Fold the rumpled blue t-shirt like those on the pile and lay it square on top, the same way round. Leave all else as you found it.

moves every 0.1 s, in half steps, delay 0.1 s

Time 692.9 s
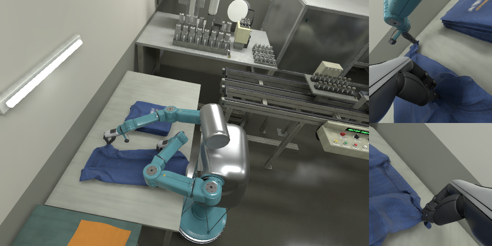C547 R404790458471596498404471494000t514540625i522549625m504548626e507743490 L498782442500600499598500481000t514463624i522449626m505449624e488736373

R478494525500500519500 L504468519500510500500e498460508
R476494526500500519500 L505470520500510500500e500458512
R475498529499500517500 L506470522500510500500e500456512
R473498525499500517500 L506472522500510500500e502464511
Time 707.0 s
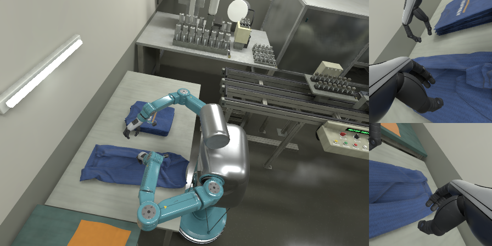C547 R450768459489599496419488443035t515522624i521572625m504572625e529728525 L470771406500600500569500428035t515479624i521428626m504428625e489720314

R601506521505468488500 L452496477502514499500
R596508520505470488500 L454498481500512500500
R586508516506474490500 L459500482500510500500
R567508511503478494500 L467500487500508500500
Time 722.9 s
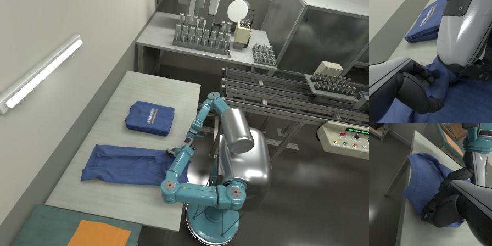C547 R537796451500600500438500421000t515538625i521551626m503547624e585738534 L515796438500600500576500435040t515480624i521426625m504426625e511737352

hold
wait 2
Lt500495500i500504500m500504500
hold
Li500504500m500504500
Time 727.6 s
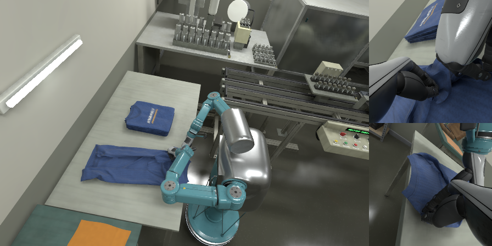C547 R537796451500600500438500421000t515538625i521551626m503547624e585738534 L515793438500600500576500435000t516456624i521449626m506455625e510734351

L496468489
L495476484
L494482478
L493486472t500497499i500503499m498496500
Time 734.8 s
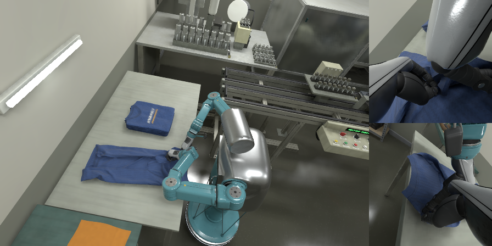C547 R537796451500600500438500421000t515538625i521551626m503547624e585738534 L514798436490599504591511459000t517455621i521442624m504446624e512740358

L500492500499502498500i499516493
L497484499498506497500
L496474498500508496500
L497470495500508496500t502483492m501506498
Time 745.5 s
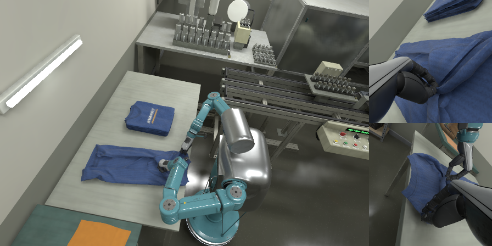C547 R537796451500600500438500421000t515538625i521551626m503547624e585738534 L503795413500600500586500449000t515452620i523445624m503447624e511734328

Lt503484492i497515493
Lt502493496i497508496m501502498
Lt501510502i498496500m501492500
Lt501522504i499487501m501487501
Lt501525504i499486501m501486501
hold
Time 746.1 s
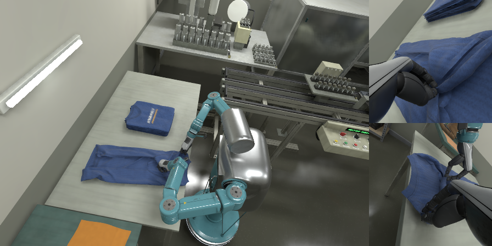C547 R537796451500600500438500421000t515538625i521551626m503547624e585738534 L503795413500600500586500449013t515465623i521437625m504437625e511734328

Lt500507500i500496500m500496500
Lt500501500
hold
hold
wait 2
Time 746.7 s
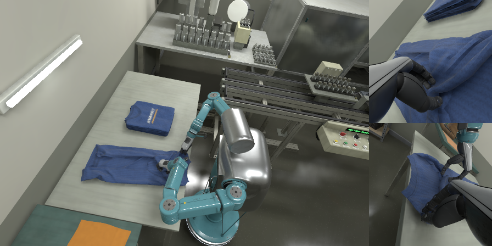C547 R537796451500600500438500421000t515538625i521551626m503547624e585738534 L503795413500600500586500449030t515476624i521430625m504431625e511734328

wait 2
L500482500500502500500
L499464498500506500500
L499454494501510502500
L501454490501516502500
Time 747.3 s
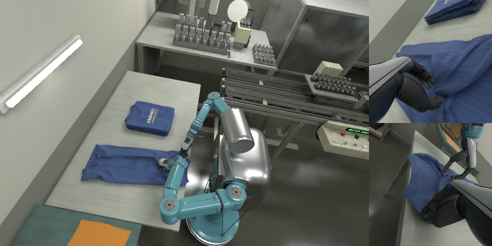C547 R537796451500600500438500421000t515538625i521551626m503547624e585738534 L503789413500600500584500445030t515476624i521430625m504431625e511731326

L506460483500524500500e506464464
L512468474500532500500
L519474465500536500500
L526478457500536500500
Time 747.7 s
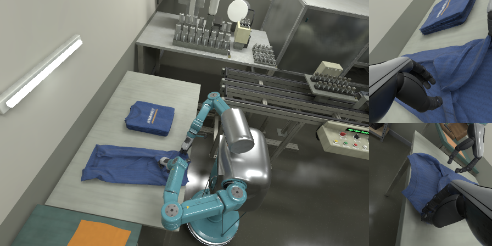C547 R537796451500600500438500421000t515538625i521551626m503547624e585738534 L505782407499600500570501429030t515476624i521430625m504431625e514724317

L532482456499536498500
L536486455499536498500
L537492460500536500500
L534496463500536500500
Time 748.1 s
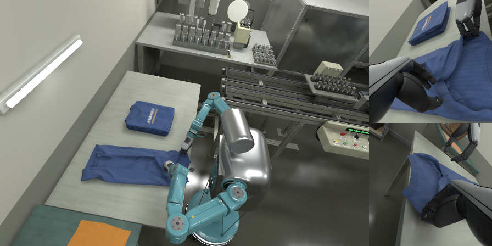C547 R537796451500600500438499421000t515538625i521551626m503547624e585738534 L512779398499600500549501413030t515476624i521430625m504431625e520722304

L534502468499536498500
L538504473501536497500e525490467
L540508477502534499500
L536508479500530500500
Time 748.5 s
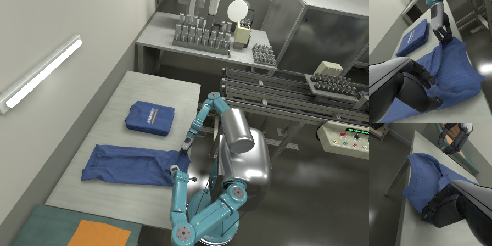C547 R537796451499600500438499421000t515538625i521551626m503547624e585738534 L520780392500600501524501403030t515476624i521430625m504431625e525720296

L529510485499522498500
L520508491500516500500
hold
L505502497
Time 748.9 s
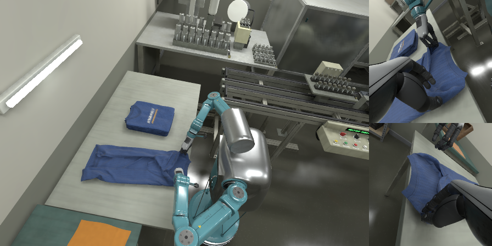C547 R537796451500600500438500421000t515538625i521551626m503547624e585738534 L524781390499600501512501401030t515476624i521430625m504431625e527721294

L502500499499500498500
L500500500
hold
hold
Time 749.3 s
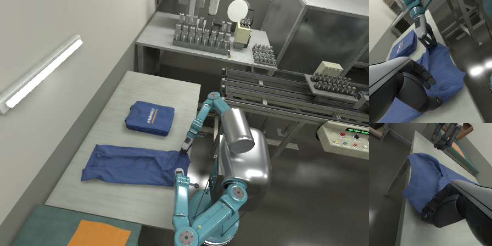C547 R537796451500600500438500421000t515538625i521551626m503547624e585738534 L525781389500600501512501401030t515476624i521430625m504431625e527721294

hold
L501502502500502500500t500503500i500498500m500497500
L504506502500504500500
L506508503500504500500m500498500
L508508505500504500500
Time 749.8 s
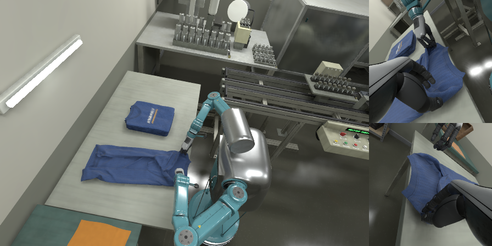C547 R537796451500600500438500421000t515538625i521551626m503547624e585738534 L525782390500600500510500401035t515478624i521429625m504428625e527721294

L508508505500506500500
L506508506500506500500
L505510504500504500500
L505510504500504500500
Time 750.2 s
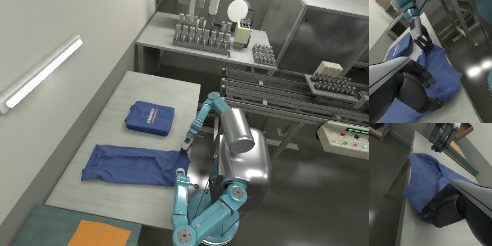C547 R537796451500600500438500421000t515538625i521551626m503547624e585738534 L527784391500600500506500400035t515478624i521428625m504428625e526722296

L505510504500506500500
L505510504498506501500
L506510503498506501500
L505510504500504500500
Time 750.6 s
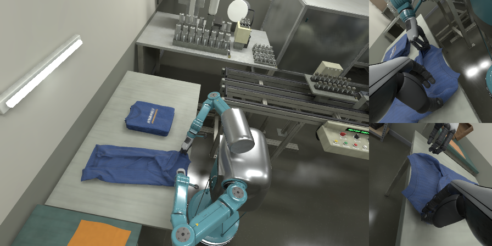C547 R537796451500600500438500421000t515538625i521551626m503547624e585738534 L528786392500600500502500400035t515478624i521428625m504428625e525723297

L504510502500504500500
L504510502500506500500
L504510502500506500500
L504510502500506500500
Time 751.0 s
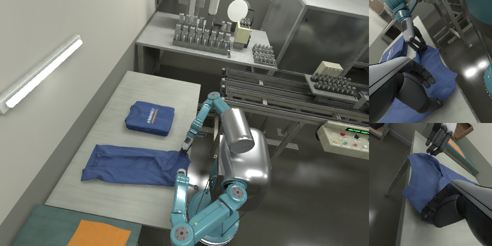C547 R537796451500600500438500421000t515538625i521551626m503547624e585738534 L529789392500600500498500400035t515478624i521428625m504428625e524724298

L504510502500506500500
L502512503
L501512502500502500500
L503512501500502500500
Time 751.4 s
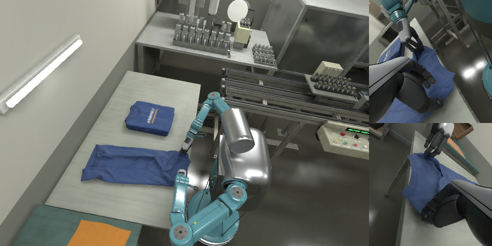C547 R537796451500600500438500421000t515538625i521551626m503547624e585738534 L529791393500600500495500400035t515478624i521428625m504428625e523726299

L503512501
L500512500500502500500
L500512500
L501512502500502500500
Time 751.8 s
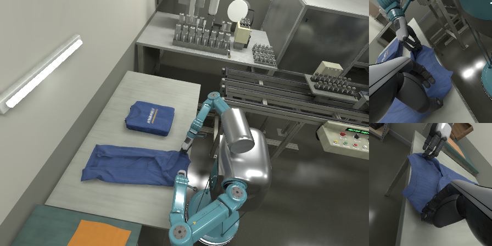C547 R537796451500600500438500421000t515538625i521551626m503547624e585738534 L529793393500600500494500400035t515478624i521428625m504428625e523727299

L501512502e496500505
L500510500
L500510500500502500500
L502512499
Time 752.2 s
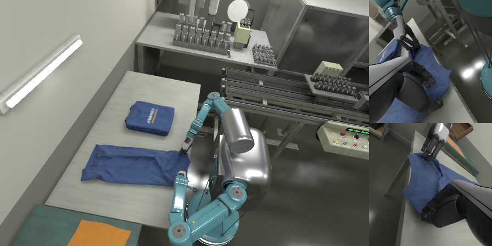C547 R537796451500600500438500421000t515538625i521551626m503547624e585738534 L530796393500600500493500400035t515478624i521428625m504428625e522728300

L503512501
L500512500
L500510500500502500500
L500506500
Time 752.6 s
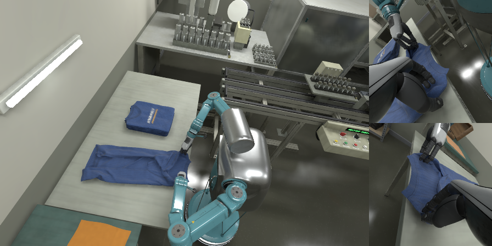C547 R537796451500600500438500421000t515538625i521551626m503547624e585738534 L530798393500600500492500400035t515478624i521428625m504428625e522729300

hold
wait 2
L500504500504498500500
L500506500509498499500
L500506500
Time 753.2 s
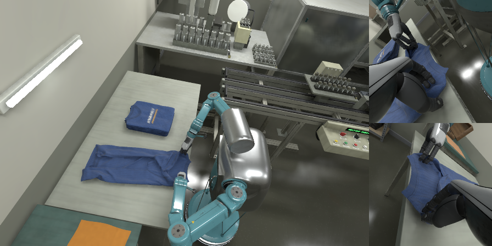C547 R537796451500600500438500421000t515538625i521551626m503547624e585738534 L530799393500600502492502400035t515478624i521429625m504428625e523730299

L500504500503500501500
hold
L500502500
hold
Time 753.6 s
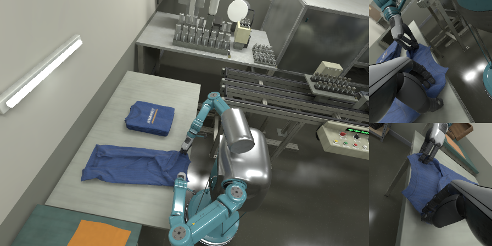C547 R537796451500600500438500421000t515538625i521551626m503547624e585738534 L530799393500600504492504400035t515479624i521429625m504428625e524731299

Lt500499501
Lt500497500i500502500m500502500
Lt500495500i500504500m500504500
Lt500494500i500504500m500504500
Li500504500m500504500
Lt500495500i500504500m500504500
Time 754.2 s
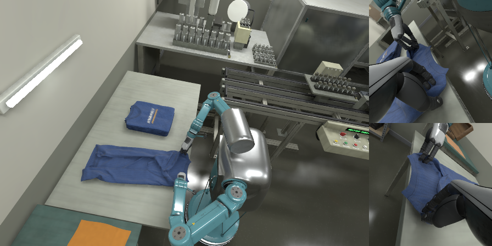C547 R537796451500600500438500421000t515538625i521551626m503547624e585738534 L530799393500600504492504400027t515475625i521433625m504432625e524731299

Lt500495500i500504500m500504500
L500502500t500494500i500504500m500504500
Lt500495500i500504500m500504500
Lt500494499i500505500m500505500
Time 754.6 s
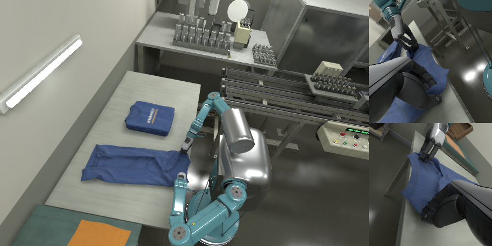C547 R537796451500600500438500421000t515538625i521551626m503547624e585738534 L530799393500600504492504400017t515470625i521437625m504437625e524731299

Lt500494499i500505500m500505500
Lt500495500i500505500m500505500
Lt500496500i500505500m500505500
Lt500496500i500506500m500505500
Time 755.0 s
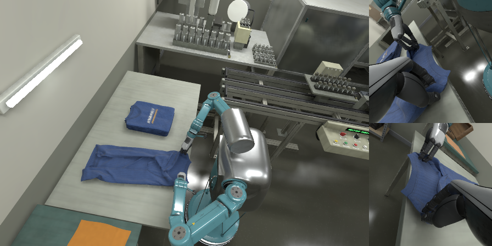C547 R537796451500600500438500421000t515538625i521551626m503547624e585738534 L530799394500600504492504400007t515465625i521443626m504443625e524731299

Lt500495500i500506500m500505500
Lt500495500i500507499m500505500
Lt500494500i500507499m500506500
Li499507498m500506499
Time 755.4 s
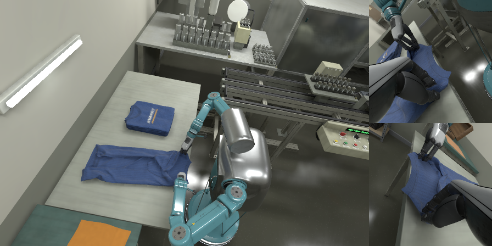C547 R537796451500600500438500421000t515538625i521551626m503547624e585738534 L530799394500600504492504400002t515463626i522447626m504447626e524731299

Lt501490497m500503498
Lt502478492i498513495m500507496
Lt504468486i498520491m501511494
L499502498t504466485i497522490m501513494
hold
L500502500i498522490
hold
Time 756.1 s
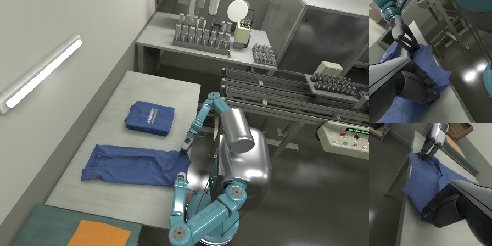C547 R537796451500600500438500421000t515538625i521551626m503547624e585738534 L530799394500600504492504400000t514463626i522449626m503447627e524731299

Lt504465484
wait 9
R500496500500496500500 L502494492
R497490499500492500500 L505486485497500499500
R496484500502488499500 L509476481497502499500
R497478499502484499500 L511468479497502499500
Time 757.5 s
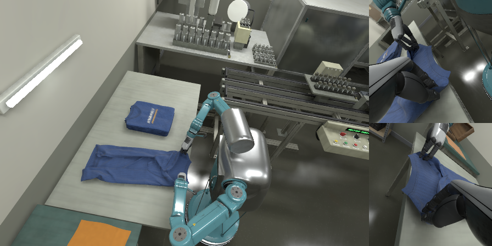C547 R537795451500600500441500419000t515538625i521551626m503547624e585737534 L531797391500600503492503400000t514463626i521449626m503447627e525729296

R497474499500482500500 L509466481496502500500
R497472499499482498500 L507466484496502500500
R496470500499482498500 L502464492
R496468500500480500500 L501462497497502499500
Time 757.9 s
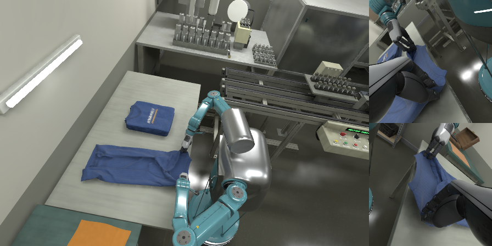C547 R536789451500600500452500412000t515538625i521551626m503547624e583735534 L532790388500600501491501400000t514463626i521449626m503447627e527724293

R498464501500480500500 L499462498
R498460501500480500500 L497460499500502500500
R498460501500482500500e486478496 L497460499500502500500
R497460499502482499500 L498460501500502500500
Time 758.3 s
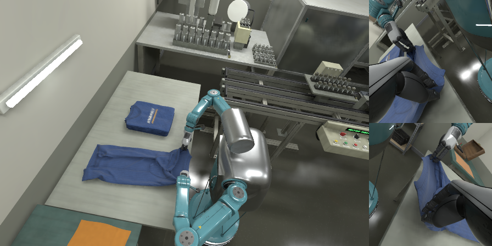C547 R535781451500600500466500406000t515538625i521551626m503547624e581731534 L532781387500600500490500401000t514463626i521449626m503447627e528720293

R497460499500486500500 L498460501e503474501
R498460501500490500500 L497460499
R498464501500492500500 L497464499
R497468499500494500500 L497468499
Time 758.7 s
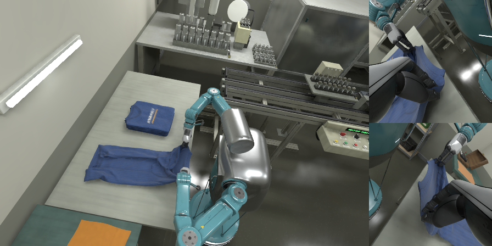C547 R535773451500600500475500403000t515538625i521551626m503547624e579728533 L532773387500600500489500401000t514463626i521449626m503447627e529715292

R497476499500496500500 L498476501
R498482501500496500500 L498482501
R498490501
hold
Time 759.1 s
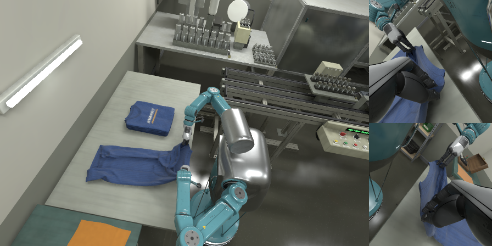C547 R535768451500600500478500402000t515538625i521551626m503547624e578727533 L531768387500600500489500401000t514463626i521449626m503447627e529713292

hold
hold
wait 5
R489498502500506500500 L488498500500494500500
R475496501500512500500 L475494501500488500500
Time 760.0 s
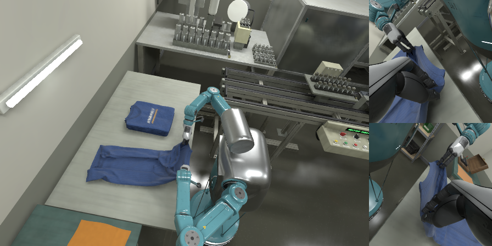C547 R534768451500600500478500403000t515538625i521551626m503547624e578727533 L531768387500600500489500401000t514463626i521449626m503447627e529713292

R462494502500516500500 L462494502500482500500
R453494502500520500500 L453494502500478500500
R451496504500522500500 L450496502500476500500
R451498504500520500500 L450496502500476500500e498492504
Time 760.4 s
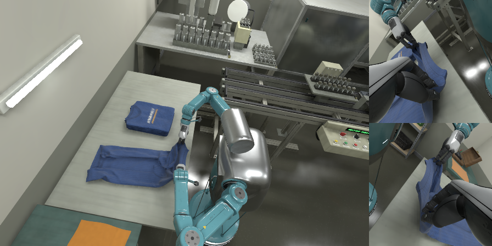C547 R526767451500600500465500406000t515538625i521551626m503547624e574727531 L522767388500600500503500400000t514463626i521449626m503447627e529713292

R451500504500520500500 L450498502500476500500e497488506
R450500502500522500500 L450500502500476500500
R450500502500522500500 L453502502501478502500
R451504504500520500500 L453504502501478502500
